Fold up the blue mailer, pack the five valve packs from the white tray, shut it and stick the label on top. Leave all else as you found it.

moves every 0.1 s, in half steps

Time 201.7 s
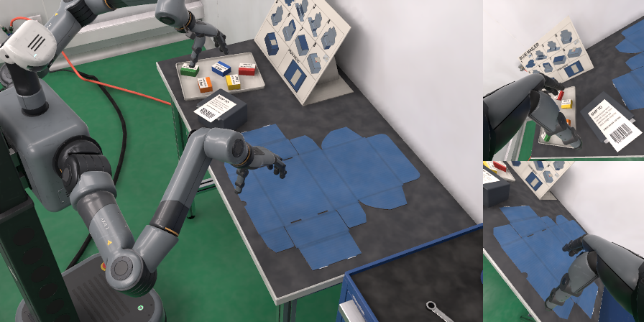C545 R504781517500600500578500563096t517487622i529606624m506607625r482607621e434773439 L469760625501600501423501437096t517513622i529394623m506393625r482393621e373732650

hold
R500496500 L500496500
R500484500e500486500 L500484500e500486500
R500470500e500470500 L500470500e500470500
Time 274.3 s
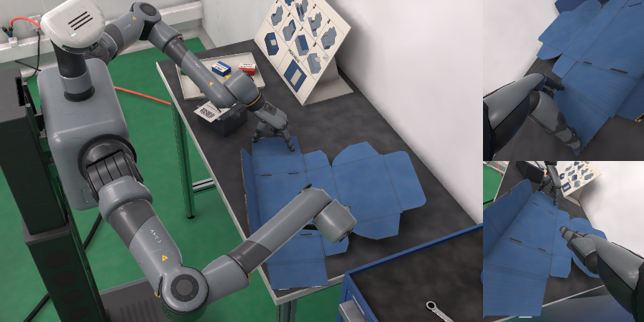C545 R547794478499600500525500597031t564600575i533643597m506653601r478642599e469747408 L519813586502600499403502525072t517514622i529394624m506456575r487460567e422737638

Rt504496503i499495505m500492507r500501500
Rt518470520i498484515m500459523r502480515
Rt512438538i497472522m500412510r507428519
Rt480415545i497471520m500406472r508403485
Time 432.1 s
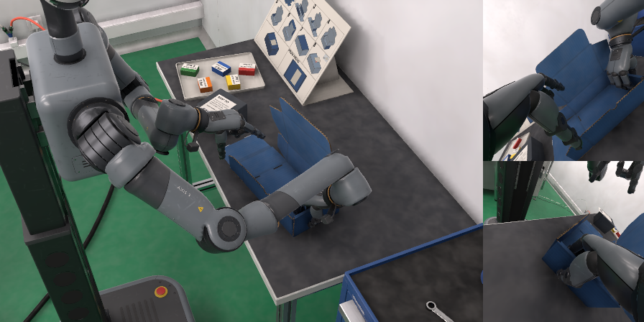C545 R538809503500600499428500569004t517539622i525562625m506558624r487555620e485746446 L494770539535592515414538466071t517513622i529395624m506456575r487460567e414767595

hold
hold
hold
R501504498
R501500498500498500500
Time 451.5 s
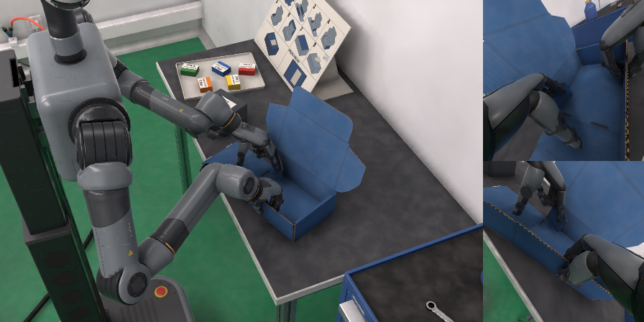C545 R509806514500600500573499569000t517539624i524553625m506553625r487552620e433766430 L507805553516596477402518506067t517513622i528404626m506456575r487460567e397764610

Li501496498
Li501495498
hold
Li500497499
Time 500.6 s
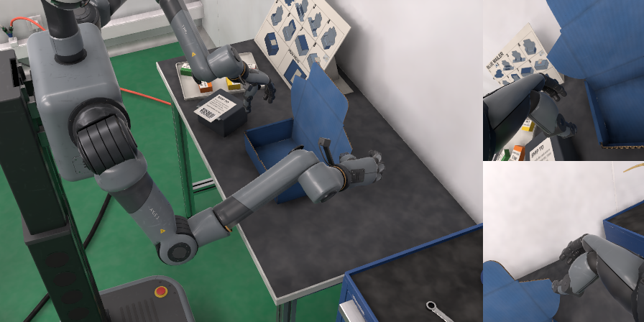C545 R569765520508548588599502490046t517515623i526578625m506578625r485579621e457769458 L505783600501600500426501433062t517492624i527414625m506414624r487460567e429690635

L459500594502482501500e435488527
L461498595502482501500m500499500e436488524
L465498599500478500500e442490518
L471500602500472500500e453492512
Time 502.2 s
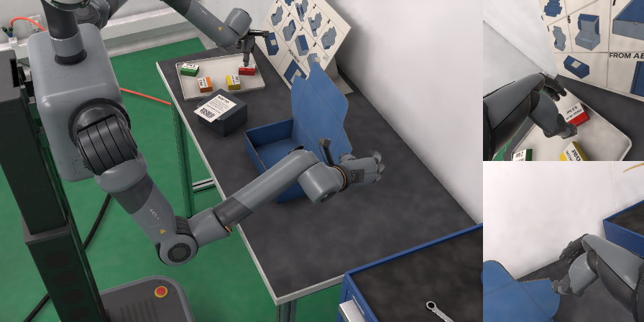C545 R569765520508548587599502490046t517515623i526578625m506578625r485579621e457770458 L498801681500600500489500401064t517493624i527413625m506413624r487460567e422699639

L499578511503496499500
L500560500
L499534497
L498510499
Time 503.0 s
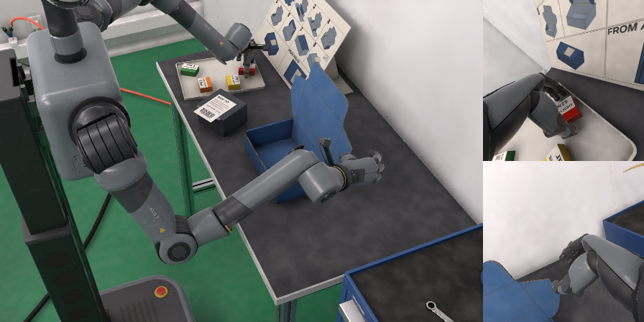C545 R570765520508548588599502490046t517515623i526578625m506578625r485579621e457769458 L498812682500600501490501401062t517493624i527415625m506414624r487460567e426708636

L497502492t500489500i499512500m500512500
Lt500489500i499512500m500512500
Lt500490500i499512500m500512500
Lt500490500m500511500
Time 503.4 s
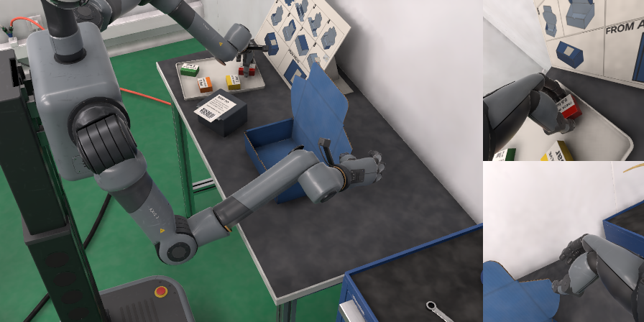C545 R569765519508548588599502490046t517515623i526578625m506578625r485579621e457769458 L498811681500600501490501401039t516483624i526428625m506428625r487460567e426707636

Lt500501500i500501500m500500499
Lt501493499i500502499m500501499r500500499
Lt501486497i500505498m500504498r500500497
Lt502480496i499508498m500508498
Lt502482496r500500497
Lt502481496i499511498m500510497r500500497
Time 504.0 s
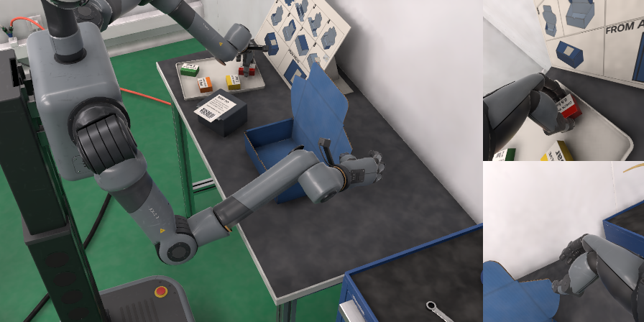C545 R569765519508548588599502490046t517515623i526578625m506578625r485579621e457769458 L498812681500600501490501401037t517482623i526428624m506428624r487460564e426707636

Lr500500497
Lr500500497
L500498500r500500497
L501478498
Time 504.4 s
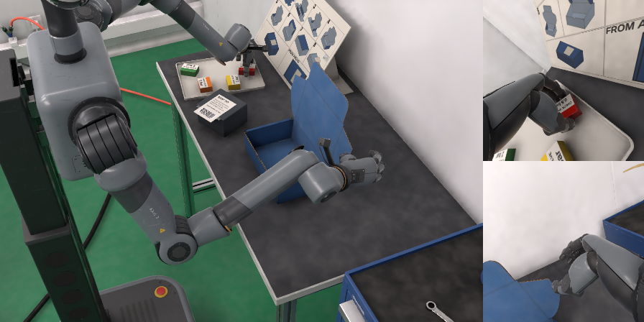C545 R570765519508548588599502490046t517515623i526578625m506578625r485579621e457769458 L498812681500600501490501401037t517482623i526429625m506428624r487460560e426707636

L502454496500502500500r500499498
L503422490500504500500
Re500502500 L505404478500508500500e469436513
L507410450500514500500r500499499
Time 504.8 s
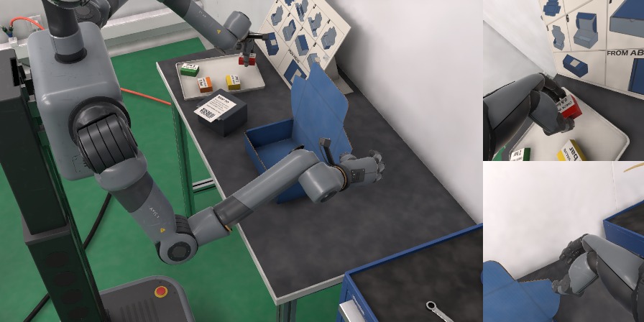C545 R570765520508548588599502490046t517515623i526578625m506578625r485579621e457769458 L498797679500600501487501401037t517482623i526429625m506428624r487459558e421697639

L509430426499518502500
L508450410499520502500
L505464402500524500500
L496478397500528500500e481478502
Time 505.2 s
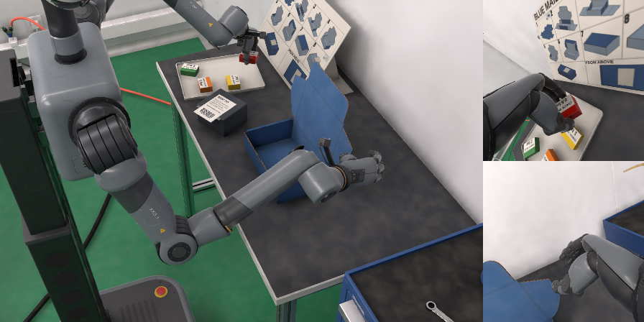C545 R570765519508548588599502490046t517515623i526578625m506578625r485579621e457769458 L500786663500600502474502403037t517482623i526429625m506428624r487458557e414690641

L489488393497530501500e484482501
L486490390497532501500e486488502
L487490393500532500500e490492502
L493492391500532500500e501496498
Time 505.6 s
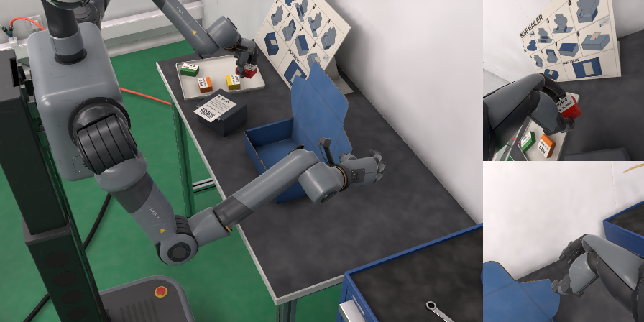C545 R570765519508548588599502490046t517515623i526578625m506578625r485579621e457769458 L497782637501600502450502413037t517482623i526429625m506428624r487458557e411687641

L500494390499532502500e513500497
L514496393499532502500e530504493
L529500394497532501500e547506488
L538504398497530501500e558510482
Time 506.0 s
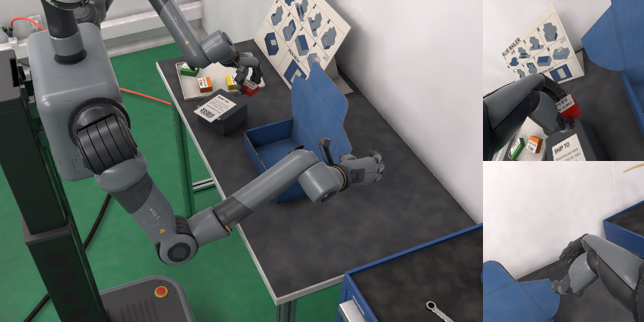C545 R569765520508548588599502490046t517515623i526578625m506578625r485579621e457770458 L500782614500600501431501428037t517482623i526429625m506428624r487458557e418688639

L546502405500526500500e565510477
L553504408500524500500e569510470
L557504410498526499500e567512465
L558504413498526499500e564512463
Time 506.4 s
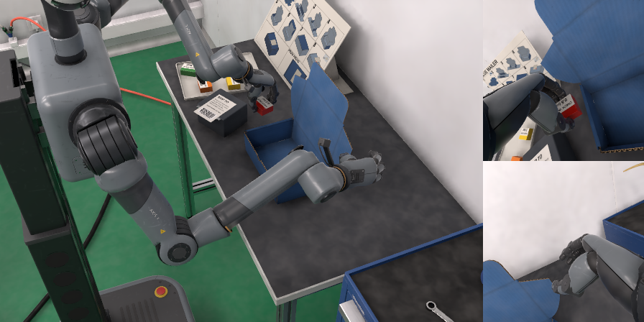C545 R569765519508548588599503490046t517515623i526578625m506578625r485579621e457770458 L512783593500600501418501443037t517482623i526429625m506428624r487458557e433690633

L557506415500526500500e564514458
L555512414500526500500e561520455
L555518414499526497500e558522453
Re500498500 L548536419499520497500
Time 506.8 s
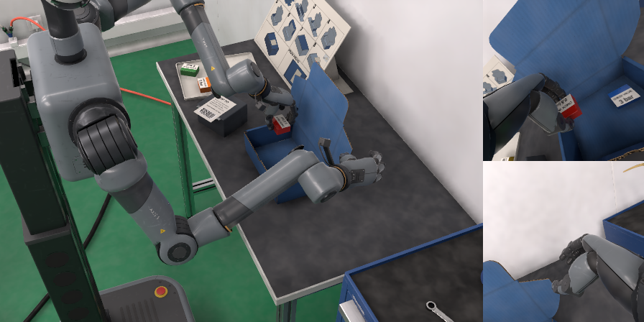C545 R570765519508548588599502490046t517515623i526578625m506578625r485579621e457769458 L524786574500600501408501460037t517482623i526429625m506428624r487458557e446694623

L538556430498514499500
L521582455500508500500e532560458
L510590480e522560466
L499582497e507554481
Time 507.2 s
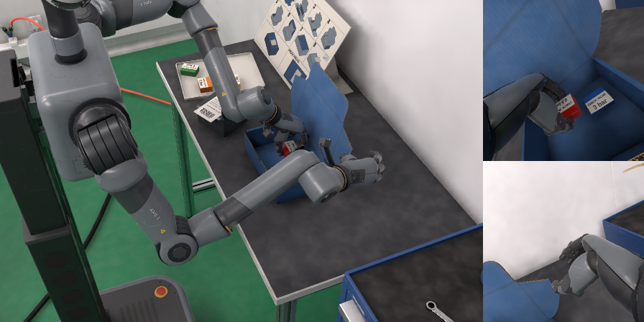C545 R570765519508548588599502490046t517515623i526578625m506578625r485579621e457769458 L530802563500600501406500467037t517482623i526429625m506428624r487458557e455706613

L495562504e501542489
L498536504
L499518502
hold
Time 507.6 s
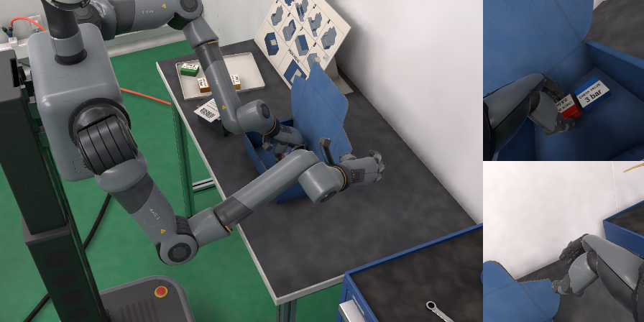C545 R570765520508548588599502490046t517515623i526578625m506578625r485579621e457770458 L530811564501600501406501466037t517482623i526429625m506428624r487458557e455712611

hold
hold
L498502499
L499504497
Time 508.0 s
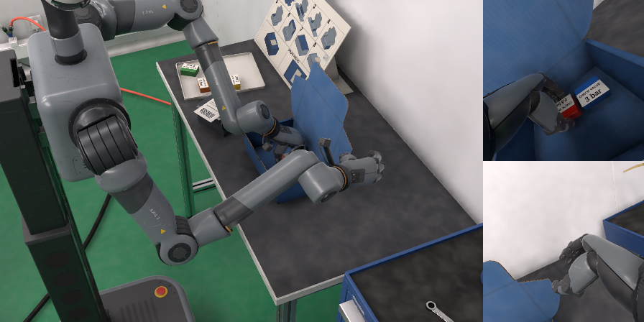C545 R570765520508548588599502490046t517515623i526578625m506578625r485579621e457770458 L530811564501600501406501466037t517482623i526429625m506428624r487458557e455713611

L501504498
hold
Lt501481497r500499499
hold
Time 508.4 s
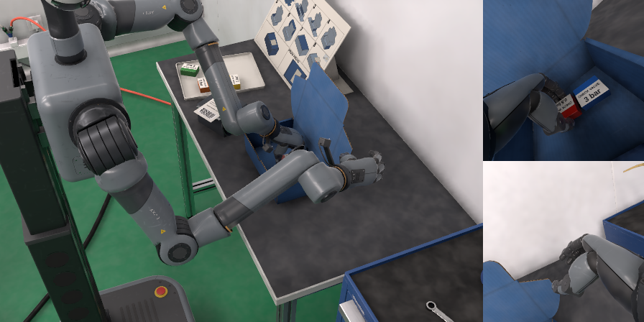C545 R570765519508548588599502490046t517515623i526578625m506578625r485579621e457770458 L530812564501600501406501466037t516482624i526429625m506428624r486457557e455713611

Lt500486497i500508498m500507498
Lt500495499i500503499m500502499r500501500
Lt501500500i500499500m500499500r500501501
Lt501501500i500498500
Lt501501500i500498500m500498500
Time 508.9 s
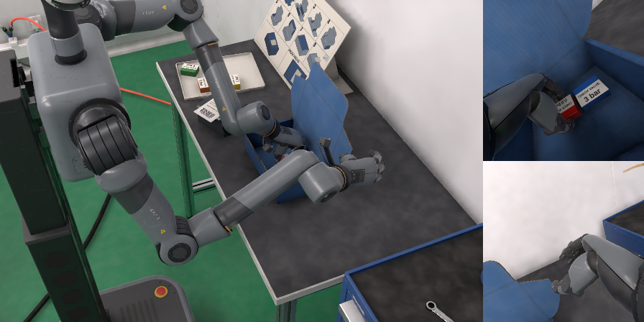C545 R570765519508548588599502490046t517515623i526578625m506578625r485579621e457770458 L530812563501600501406501466040t516484624i526427625m506427624r487458557e455713611

Lt500502500i500497500m500497500
Lt500504500i501494500m500494500r500500501
Lt500503500m500493500r500501505
Lt501500500m500494500r500502506
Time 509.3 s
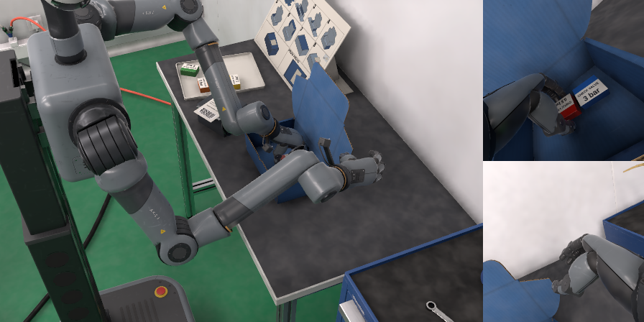C545 R570765519508548588599502490046t517515623i526578625m506578625r485579621e457770458 L530812563501600501406501466049t516487624i526422625m506421624r487459560e455713611

L500500500m500496500r500502506
Lr500501505
Lt500499500
hold
hold
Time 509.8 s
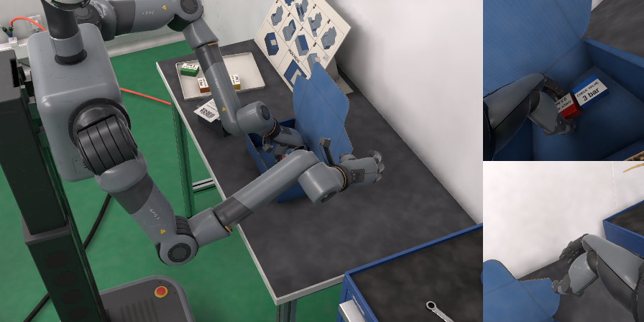C545 R569765519508548588599502490046t517515623i526578625m506578625r485579621e457770458 L530812563501600501406501466049t517486624i526421625m506419624r487460566e455713611

L500478500m500500501r500500501
L500454500t500501500i500499500m500499500
L498426504m500501500e495446520
L493406510500498500500t500502500i500498500m500500499e489432526
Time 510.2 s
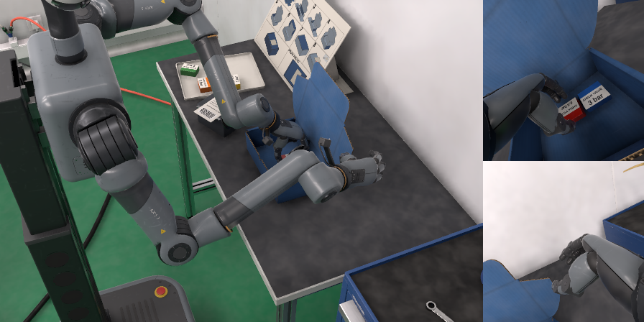C545 R570765520508548588599502490046t517515623i526578625m506578625r485579621e457770458 L530803564501600501406501466050t517486624i527421625m506419625r487460567e454707613

L482408527500494500500i500498500e477432536
L468424545499488502500t500503500i500497500m500498500
L458448569499482502500
L451474583500478500500t500503500i500498500m500498500
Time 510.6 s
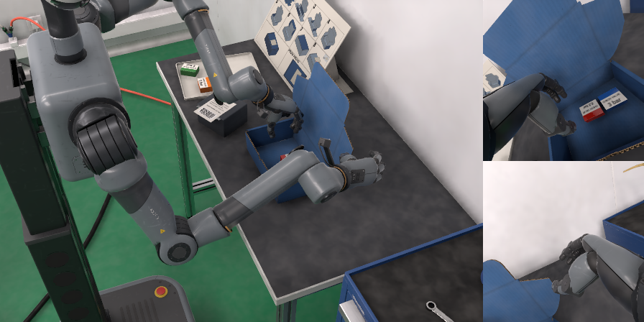C545 R570765519508548588599502490046t517515623i526578625m506578625r485579621e457769458 L523786573501600500409501458054t517488624i527418625m506418624r487460567e447695623

L449488591500478500500i500498500m500498500e442478547
L448492594499478502500t500502500i500498500m500498500
L449492595501480503500t500502500i500498500m500498500
L451496596502482501500t500502500i500498500m500498500e432486537
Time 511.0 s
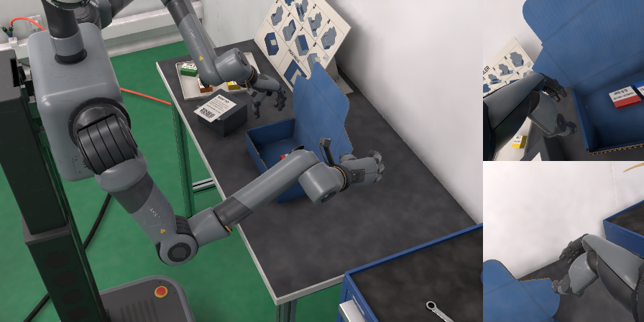C545 R570765520508548588599502490046t517515623i526578625m506578625r485579621e457769458 L512784593501600500417501444059t517491624i527416625m506416624r487460567e432691633

L451496596500482500500t500502500i500498500m500498500e433484531
L449496595499482502500t500502500i500498500m500498500e429484529
L448496593502480501500t500502500i500498500e429486525
L444500588502480501500e429490520
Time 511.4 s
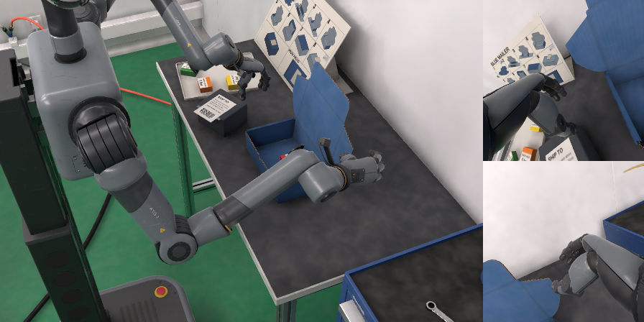C545 R569765520508548588599502490046t517515623i526578625m506578625r485579621e457769458 L501783614501600501426501433063t517493624i527414625m506413624r487460567e417688640

L441500585500480500500e427490515
L438502583500480500500e429490511
L435502579500480500500
L432502576500480500500
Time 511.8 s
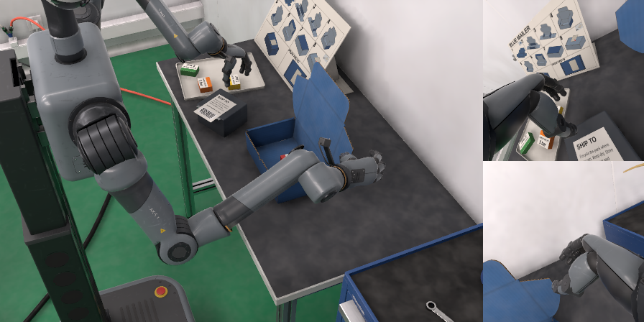C545 R570765519508548588599502490046t517515623i526578625m506578625r485579621e457769458 L488783632501600501436501423064t517493624i527413625m506413624r487460567e401686642

L431504575499478502500
L431504575501478503500
L431504575502480501500
L431506575500480500500
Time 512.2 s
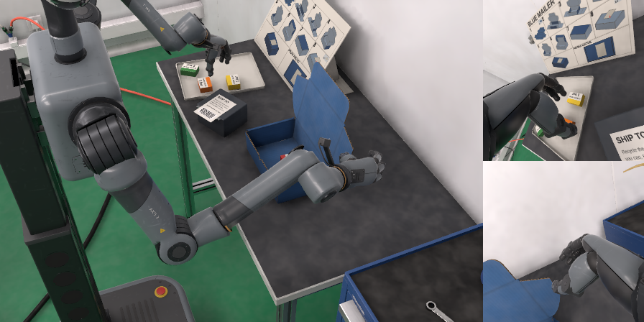C545 R570765519508548588599502490046t517515623i526578625m506578625r485579621e457769458 L473784648500600501449501414064t517493624i527413625m506413624r487460567e386684642

L431506579500478500500
L431506582500480500500
L436512582500482500500
L440522582502482501500
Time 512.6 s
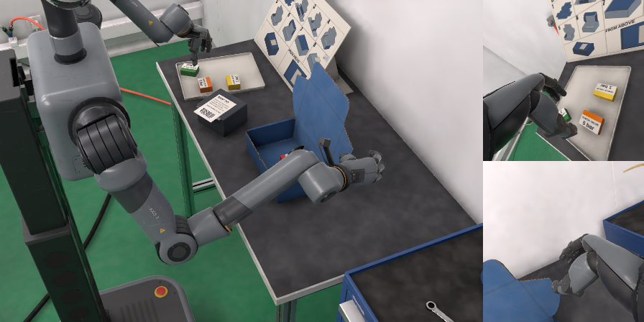C545 R569765519508548588599502490046t517515623i526578625m506578625r485579621e457769458 L458786666500600501463501407064t517493624i527413625m506413624r487460567e376683639

L445540577502486501500
L452556568500488500500
L468576546500490500500
L482588527500494500500
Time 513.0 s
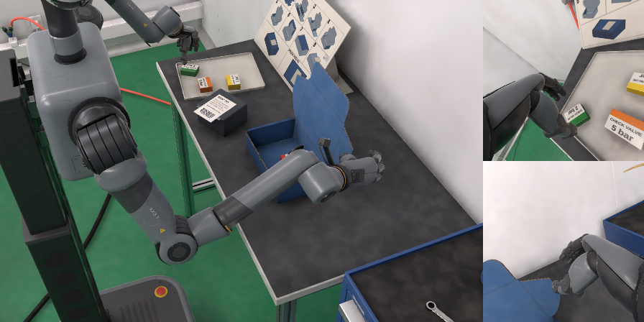C545 R569765520508548588599502490046t517515623i526578625m506578625r485579621e457769458 L447798680500600501472501404064t517493624i527413625m506413624r487460567e379686640

L493580510
L499558502
L503530499
L501508498
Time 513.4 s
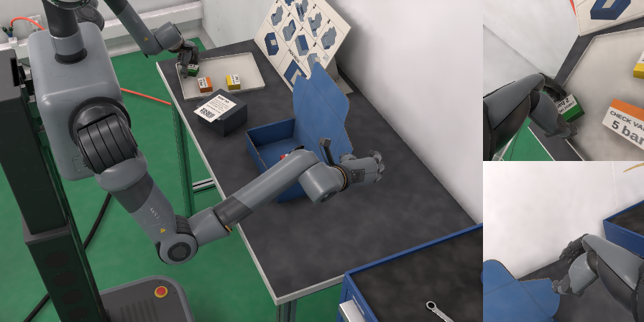C545 R570765520508548587599502490046t517515623i526578625m506578625r485579621e457769458 L447811682500600500473500404064t517493624i527413625m506414624r487460567e386692643

hold
Lm500499500
Lt500497500i500503500m500503500
L501502503t500495500i499505500m500505500
L503504504t500492500i499508500m500507500
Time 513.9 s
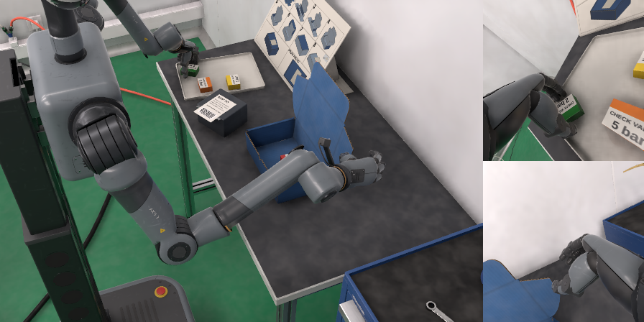C545 R570765519508548588599502490046t517515623i526578625m506578625r485579621e457769458 L447811682500600501473501404059t517491624i527415625m506416624r487460567e386693643

Lt500489500i499511500m500511500
Lt500489500i499512500m500512500
L500500500t500503500i499512500m500512500
Lt500500499i500501500m500501500
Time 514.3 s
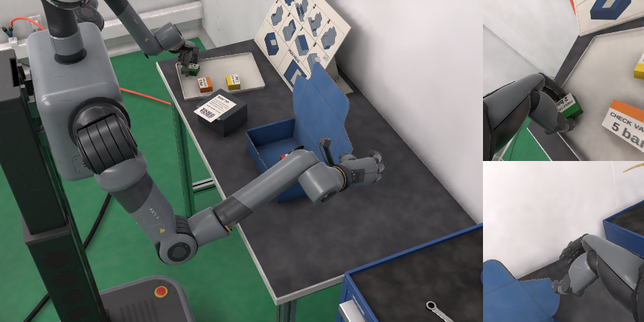C545 R569765519508548588599502490046t517515623i526578625m506578625r485579621e457769458 L447811682500600501473501404040t517483624i526427625m506428625r487460567e387693643

Lt501491499i500500499m500501499r500499498
Lt501480497i500501499m500501498r500500497
Lt501481497i500505499m500505498
Lt501482497i499510499m500510498r500500497
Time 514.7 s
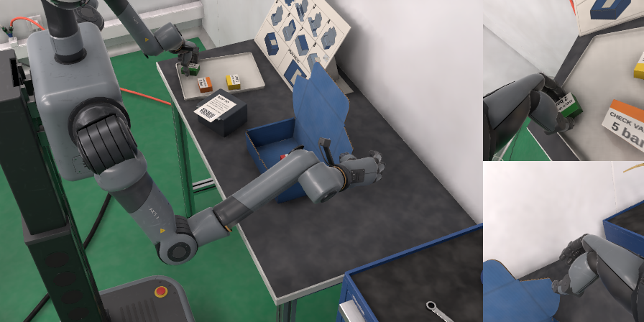C545 R569765519508548588599502490046t517515623i526578625m506578625r485579621e457769458 L447812682500600501473501404038t517480623i526426624m506426624r487460564e387693643

L500496500r500500497
L500478500i499511498m500511497r500500497
L501454498i499510498m500510497r500500497
L502428492500502500500
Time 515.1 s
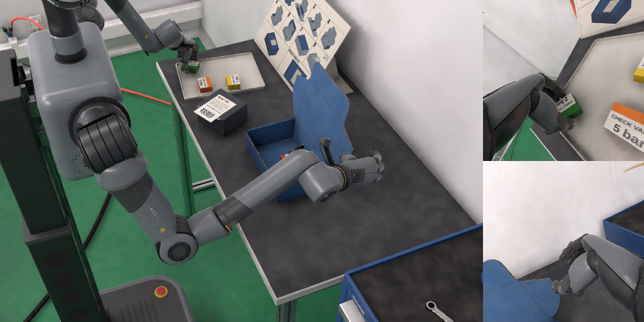C545 R570765520508548587599502490046t517515623i526578625m506578625r485579621e457769458 L447807682500600501473501404037t516481624i526428625m506428624r487460561e384690642

L506410483500504500500t502482496i499508498r500499497
L522416462500510500500
L538432439500516500500
L549452426500516500500r500499498
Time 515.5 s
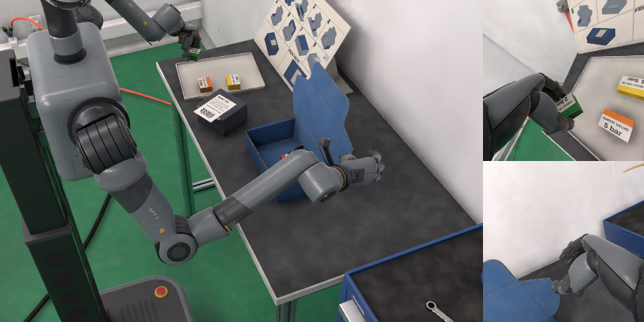C545 R569765519508548588599502490046t517515623i526578625m506578625r485579621e457769458 L452790674500600501466501406037t517481624i526427624m506428624r487459558e375683639

L555466423500516500500
L558478422500518500500
L560484421500520500500
L563488424499520502500
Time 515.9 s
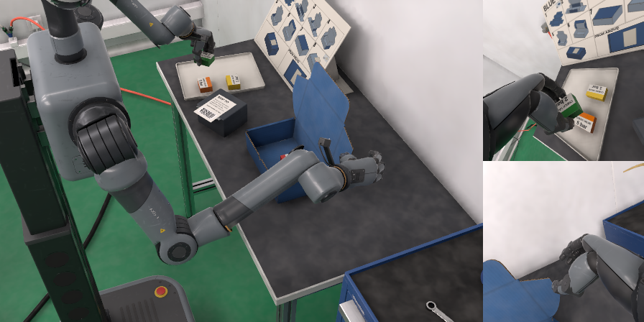C545 R570765519508548588599502490046t517515623i526578625m506578625r485579621e457769458 L464784657501600501454502411037t517481624i526427624m506428624r487458556e378684640

L568488424499518502500e553508511
L570492424498518499500e560506510
L569494421498518499500
L567496422500518500500
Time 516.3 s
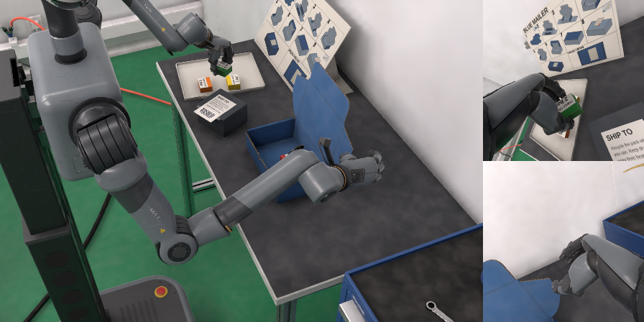C545 R570765519508548587599502490046t517515623i526578625m506578625r485579621e457769458 L479782640500600501442500419037t517481624i526427624m506428624r487458556e391686642

L568496423500518500500
L568498424500518500500
L568498424501520498500e575512493
L565500421499522497500e573510490
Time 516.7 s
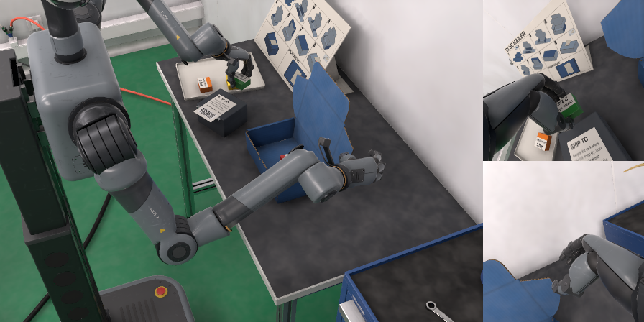C545 R570765520508548587599502490046t517515623i526578625m506578625r485579621e457769458 L494782624500600501431501428037t517481624i526427624m506428624r487458556e407689642

L561502419498524499500e571512484
L560504418500526500500e570514482
L560502421500528500500e567514478
L559504420500528500500e564514476
